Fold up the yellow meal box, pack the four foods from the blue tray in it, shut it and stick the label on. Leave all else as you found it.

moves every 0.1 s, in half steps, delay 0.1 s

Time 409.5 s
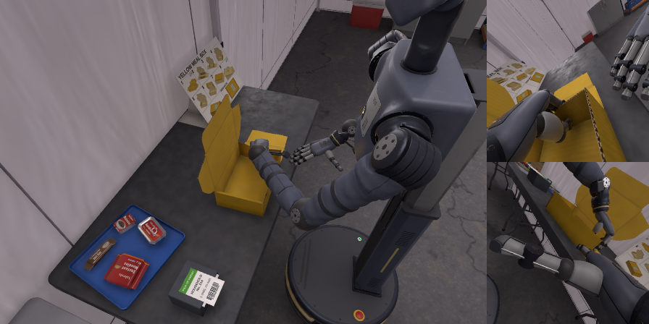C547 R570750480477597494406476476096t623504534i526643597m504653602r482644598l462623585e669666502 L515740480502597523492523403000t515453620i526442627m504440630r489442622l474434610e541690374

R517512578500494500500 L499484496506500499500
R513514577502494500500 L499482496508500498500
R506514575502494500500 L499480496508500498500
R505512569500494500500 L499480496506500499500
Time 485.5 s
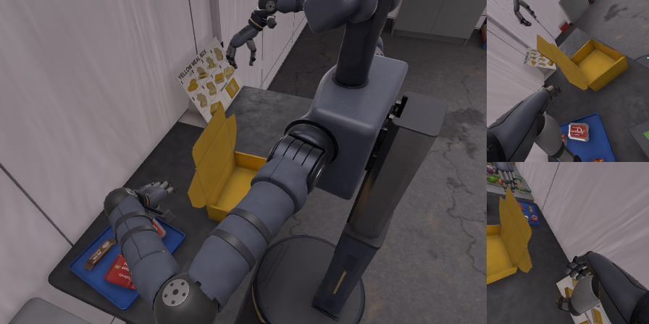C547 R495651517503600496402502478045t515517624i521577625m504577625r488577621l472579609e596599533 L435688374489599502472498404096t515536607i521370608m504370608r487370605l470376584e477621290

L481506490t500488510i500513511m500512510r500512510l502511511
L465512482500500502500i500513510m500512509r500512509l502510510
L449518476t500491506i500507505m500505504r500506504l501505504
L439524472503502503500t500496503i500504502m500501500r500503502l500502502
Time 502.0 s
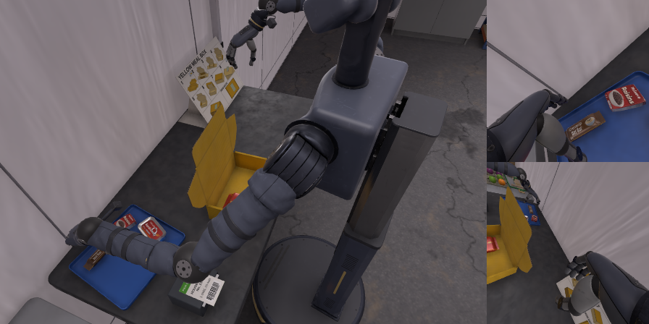C547 R495651517503600496402502478045t515517624i521577625m504577625r488577621l472579609e596599533 L372728373497600501588503452096t515514622i521397625m504392624r487392621l472396602e467672331

L498512500t500488502i500511500m500512501r500511501l500510505
L498518500i500510500l500510505
L498524500t500487501i500509499m500512500r500512500l500512504
L500528500i500509499m500512500r500511500l500511502
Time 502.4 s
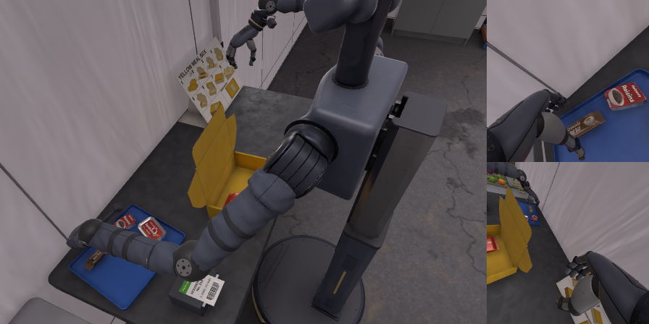C547 R495651517503600496402502478045t515517624i521577625m504577625r488577621l472579609e596599533 L371731374497600501588503452083t515504624i521408626m504403625r487402622l472407608e467673332

L500528498i500511500m500512500r500512500l500507501
L500530498t500497498i500505500m500511500r500511500l500504500
L500530500t500492499i500505500m500505500r500505500
L502528500t499500500i500501500m500501500r500504500
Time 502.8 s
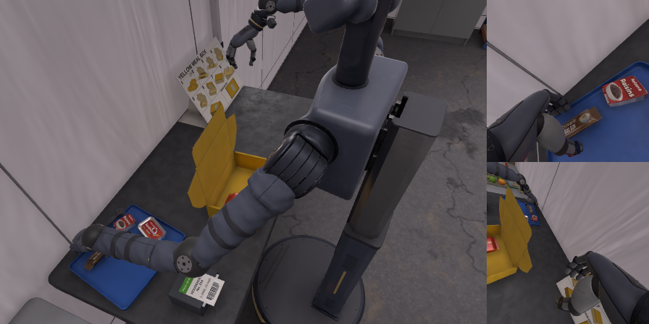C547 R495651517503600496402502478045t515517624i521577625m504577625r488577621l472579609e596599533 L371738373497600501588503452063t515495624i521417625m504417625r487417622l473417609e466674335

L501524498t500496500i500505500m500502500
L501520498t500497500i500501500
L500514500m500502500
L500508500t500499500
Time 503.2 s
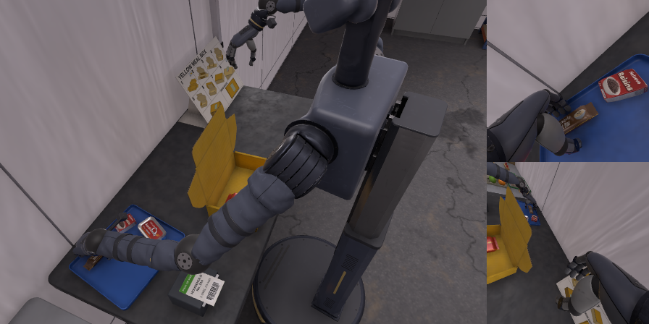C547 R495651517503600496402502478045t515517624i521577625m504577625r488577621l472579609e596599533 L371743373497600501588503452055t515490624i521421625m504420625r487419622l473417609e466675337

Lt500495500i500502500m500501500
Lt500497500i500499500m500500499
Lt500495500i500502500m500501500
Lt500496500i500504500m500504500r500504500l500503500
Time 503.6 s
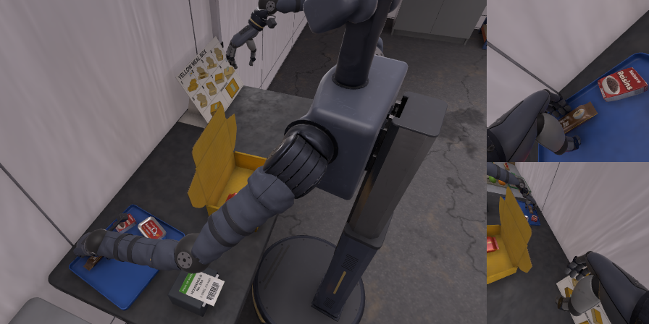C547 R495651517503600496402502478045t515517624i521577625m504577625r488577621l472579609e596599533 L371744373497600501588503452051t515487624i521420625m504420625r487419622l473417609e466675338

Lt500489500i500512500m500511500r500512500l500511500
Lt500489500i500512500m500512500r500512500
Lt500489500i500512500m500512500r500513500l500510500
Lt500490500i500505500m500505500r500506500l500506500
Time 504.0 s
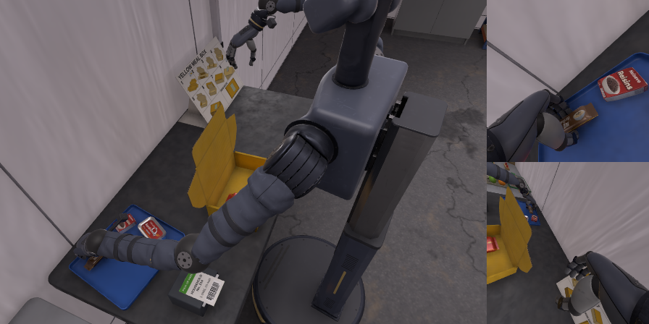C547 R495651517503600496402502478045t515517624i521577625m504577625r488577621l472579609e596599533 L371744373497600501588503452031t515477625i521431626m504431625r487430622l473428610e466675338

Lt500498499i500501499m500499499r500502500l500506500
Lt500492498i500502499m500499499r500502499
Lt500488496i500505498m500501499
hold
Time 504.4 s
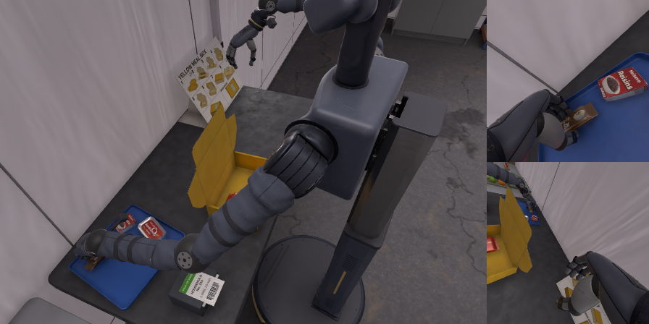C547 R495651517503600496402502478045t515517624i521577625m504577625r488577621l472579609e596599533 L371744373497600501588503452030t516477625i521432625m504431625r487433622l472434610e466675338

Lt500488497i500508498m500504499l500502500
hold
hold
Lt499489498
hold
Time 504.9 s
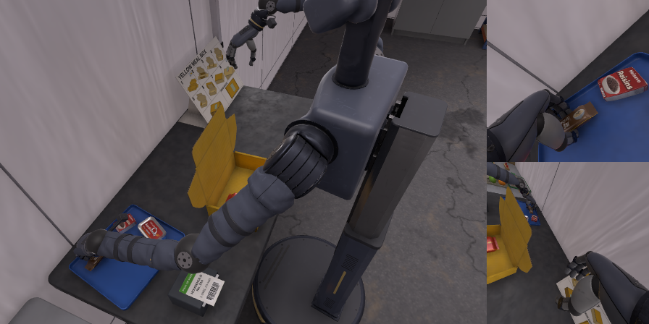C547 R495651517503600496402502478045t515517624i521577625m504577625r488577621l472579609e596599533 L371744373497600501588503452029t516476624i521432625m504432625r487433622l472436610e466675338

hold
L500482502
L499460502
L500438500
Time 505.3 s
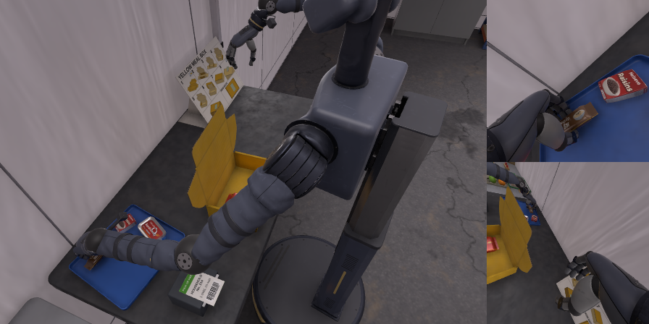C547 R495651517503600496402502478045t515517624i521577625m504577625r488577621l472579609e596599533 L371740373497600501588503452029t516477624i521433625m504432625r487433622l472436610e467674336

L505424497500502500500
L528426487500508500500
L553438481502516500500
L574452473502518500500
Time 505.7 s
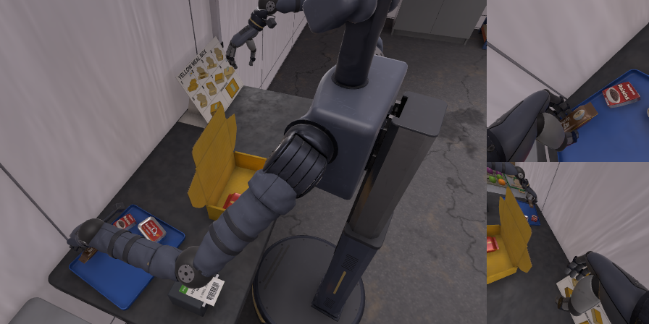C547 R495651517503600496402502478045t515517624i521577625m504577625r488577621l472579609e596599533 L377724371497600502585504447029t515477624i521433625m504432625r487433622l472436610e471672324

L585462470500516498500
L591472469500514498500
L591478469501516498500
L591482469501522498500e558466428
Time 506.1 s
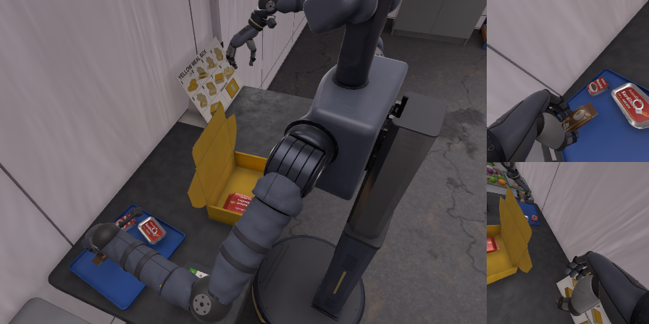C547 R495651517503600496402502478045t515517624i521577625m504577625r488577621l472579609e596599533 L394718365497600501579504439029t515477624i521433625m504432625r487433622l472436610e479669309

L590484471501528498500
L592486473500532500500
L592488473500532500500
L592492473501530498500
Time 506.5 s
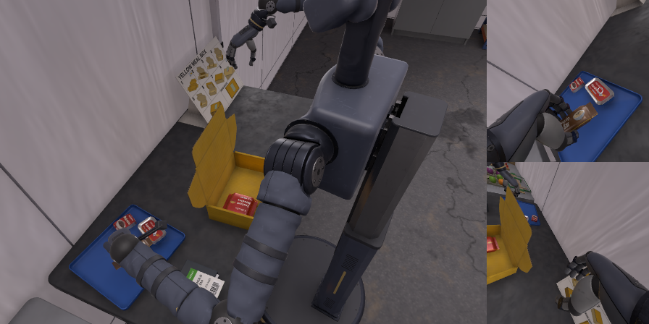C547 R495651517503600496402502478045t515517624i521577625m504577625r488577621l472579609e596599533 L414715359497600502564504423029t515477624i521433625m504432625r487433622l472436610e492661294

L591496475501528498500
L592498479500530498500
L593498485500532498500
L593496491500532498500
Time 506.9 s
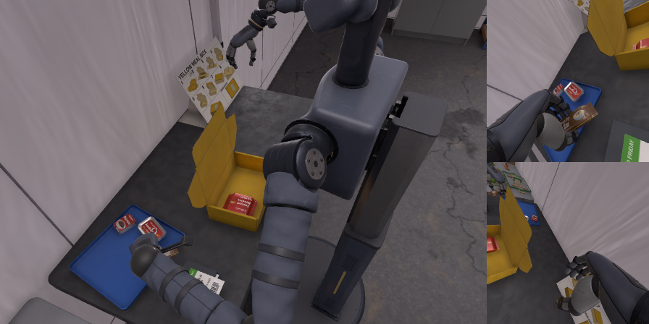C547 R495651517503600496402502478045t515517624i521577625m504577625r488577621l472579609e596599533 L434713354498600503545503411029t515477624i521433625m504432625r487433622l472436610e506655286

L591494500500534500500
L580496513500534500500
L569498528501534498500
L565500548501534498500
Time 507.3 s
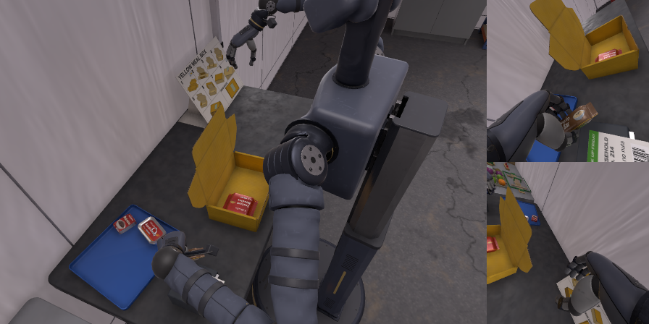C547 R495651517503600496402502478045t515517624i521577625m504577625r488577621l472579609e596599533 L453712355498600503522503402029t515477624i521433625m504432625r487433622l472436610e517654283

L567500564500532498500
L567496570500530500500
L565492572500526500500
L562496575500526500500
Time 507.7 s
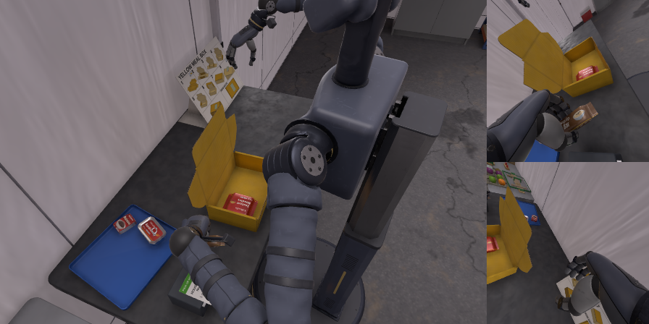C547 R495651517503600496402502478045t515517624i521577625m504577625r488577621l472579609e596599533 L467712369500600503498503400029t515477624i521433625m504432625r487433622l472436610e514653283

L556500577502526500500
L551502580502522500500e444536531
L548502585501518498500e456562546
L539502589501514498500e467582566
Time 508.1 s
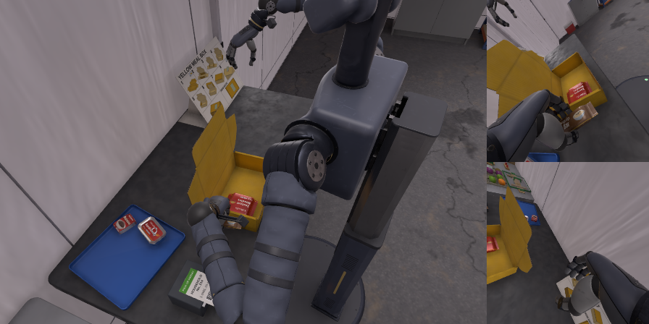C547 R495651517503600496402502478045t515517624i521577625m504577625r488577621l472579609e596599533 L481712388501600503478503402029t515477624i521433625m504432625r487433622l472436610e500661290

L530504594502512500500e475592581
L526508595502510500500e477590590
L521512594500510500500e483580595
L517528586500508500500e494568590
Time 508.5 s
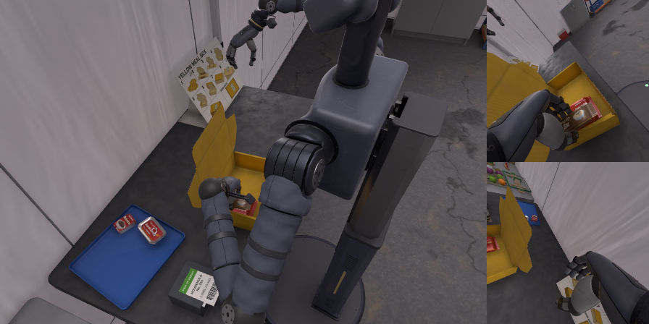C547 R495651517503600496402502478045t515517624i521577625m504577625r488577621l472579609e596599533 L487714406501600503471503404029t515477624i521433625m504432625r487433622l472436610e496676304

L515548575502506500500
L510564549
L506570523
L502562508
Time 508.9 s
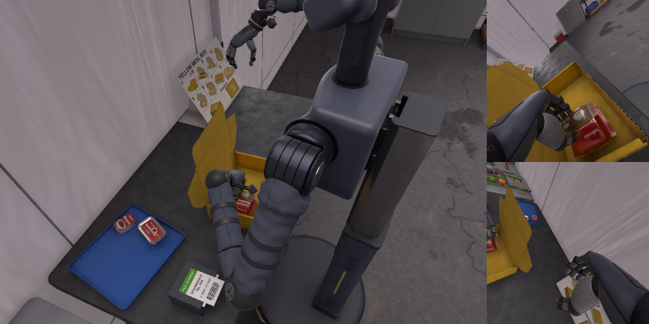C547 R495651517503600496402502478045t515517624i521577625m504577625r488577621l472579609e596599533 L490725420502600503467503406029t515477624i521433625m504432625r487433622l472436610e497687320

L500546500
L500530498
L500516500
L500508500
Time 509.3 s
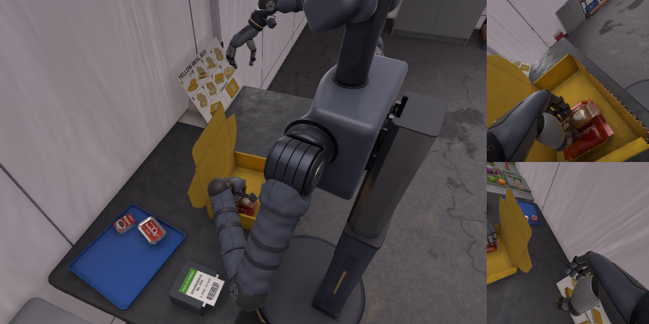C547 R495651517503600496402502478045t515517624i521577625m504577625r488577621l472579609e596599533 L490734420502600503468504405029t515477624i521433625m504432625r487433622l472436610e499689321

L500506498
hold
hold
hold
L500500500t499494499i500503500m500502500r501501500
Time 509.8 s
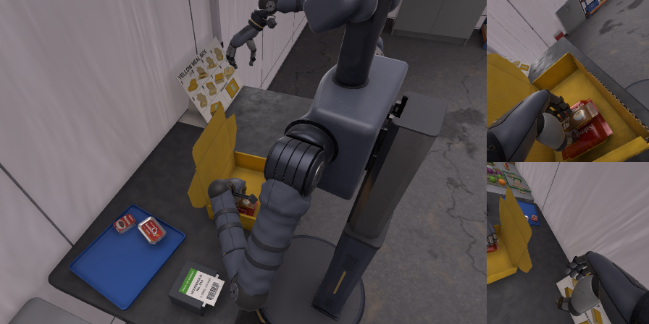C547 R495651517503600496402502478045t515517624i521577625m504577625r488577621l472579609e596599533 L490735420502600503468504405029t515477624i521433625m504432625r487433622l472436610e500689321

Lt500499500i500501500m500501500r500501500
L502502500t500502500i500498500m500498500r500498500l500498500
Lt500503500i500497500m500497500r500497500l500497500
L500500500t500503500i500496500m500495500r500495500l500495500
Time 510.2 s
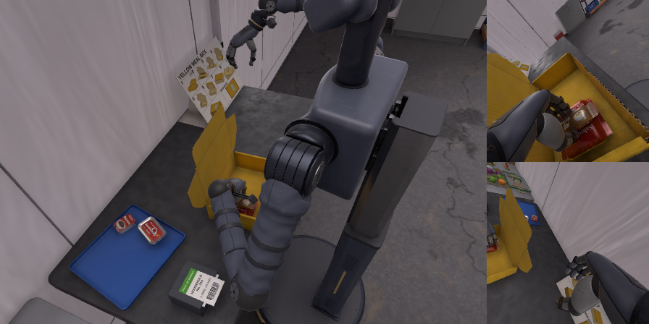C547 R495651517503600496402502478045t515517624i521577625m504577625r488577621l472579609e596599533 L490736420501600503468504405033t515479625i521431625m504431625r487431622l472435610e500689321

Lt500507500i500492500m500492500r500490500l501489500
Lt500514500i500484500m500485500r500488500l498478500
Lt500521500i500478500m500482501r500482501l498475498
Lt500518500i500480500m500481500r500483500l500480495
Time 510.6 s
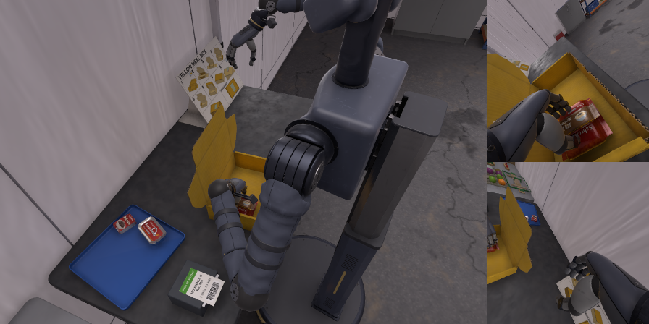C547 R495651517503600496402502478045t515517624i521577625m504577625r488577621l472579609e596599533 L490736420501600503468504405055t515489625i521419626m504419625r487420622l471417611e500689321

Lm500487500r500485499l502490496
hold
Ll500496498
hold
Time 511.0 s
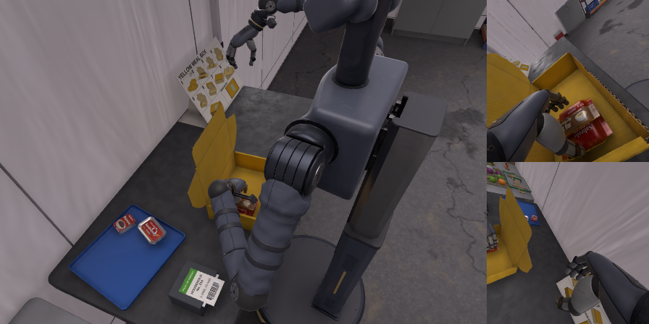C547 R495651517503600496402502478045t515517624i521577625m504577625r488577621l472579609e596599533 L490736420501600503468504405086t515504625i521403626m504403626r487403621l473404607e500689321

hold
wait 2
L500478498
L500454498
L500434498e487496499
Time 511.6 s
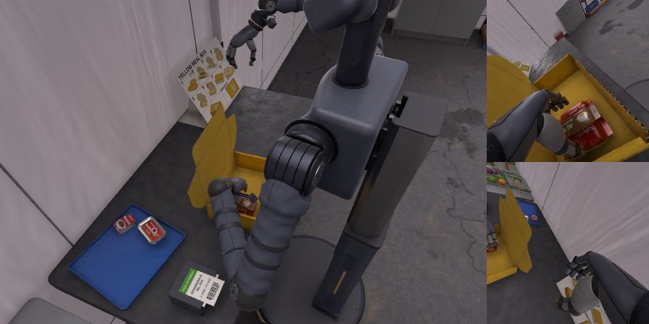C547 R495651517503600496402502478045t515517624i521577625m504577625r488577621l472579609e596599533 L490731420501600504468504405086t515504625i521403626m504403626r487403621l473405607e499688320

L500424492e486492495
L496426468498494500500e489480472
L494438442498488500500
L488458420498480499500
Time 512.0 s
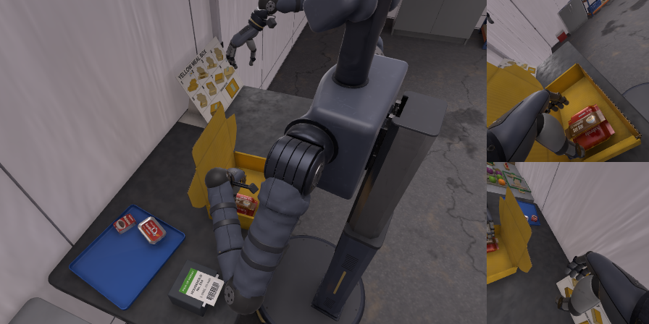C547 R495651517503600496402502478045t515517624i521577625m504577625r488577621l472579609e596599533 L489717415501600503471503404086t515504625i521403626m504403626r487403621l473405607e497686318

L483474407498474499500
L477486401496472501500e535418401
L473492400496474501500e538408406
L462496406496472501500e540406420
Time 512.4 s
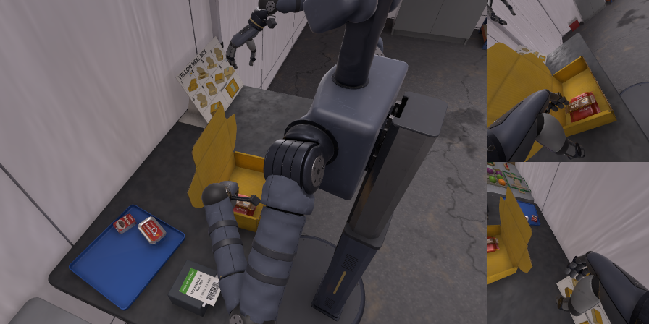C547 R495651517503600496402502478045t515517624i521577625m504577625r488577621l472579609e596599533 L485711395500600502489502401086t515504625i521403626m504403626r487403621l473405607e501671298

L451496411496470501500e545420441
L444498415498468500500e554446460
L438500419498468500500e558468475
L435498419498468500500e559488489
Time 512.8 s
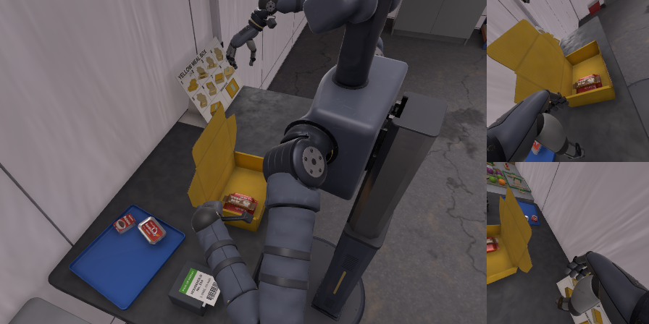C547 R495651517503600496402502478045t515517624i521577625m504577625r488577621l472579609e596599533 L474710376500600501512501401086t515504625i521403626m504403626r487403621l473405607e511654284

L432498418498466500500e563518505
L433502420498464500500e552528510
L434502424500464500500e531518509
L436502435500464500500e516510506
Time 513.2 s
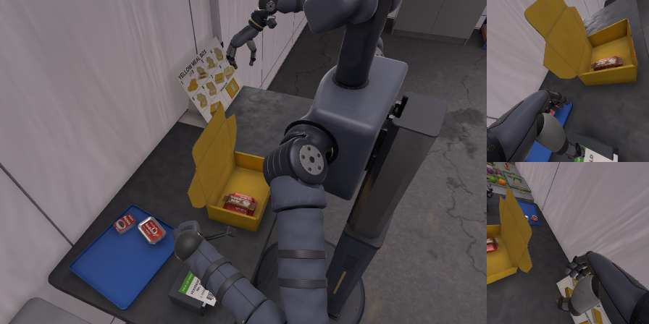C547 R495651517503600496402502478045t515517624i521577625m504577625r488577621l472579609e596599533 L459710359500600500537500407086t515504625i521403626m504403626r487403621l473405607e524655283

L440502451498464500500
L438502468498464500500
L433502480500464500500
L425502488500464500500
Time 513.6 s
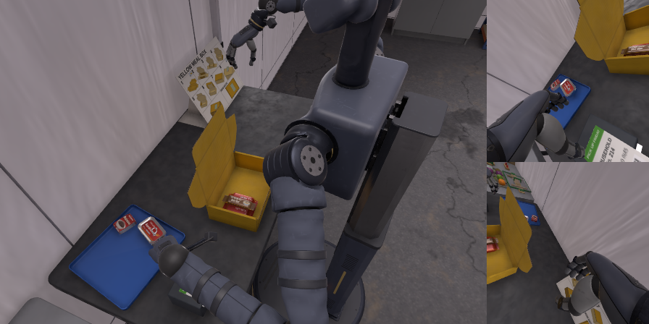C547 R495651517503600496402502478045t515517624i521577625m504577625r488577621l472579609e596599533 L445710349500600500561500421086t515504625i521403626m504403626r487403621l473405607e524658285

L417504496498464500500
L410504504498464500500
L408504513500462502500
L408504521500462502500
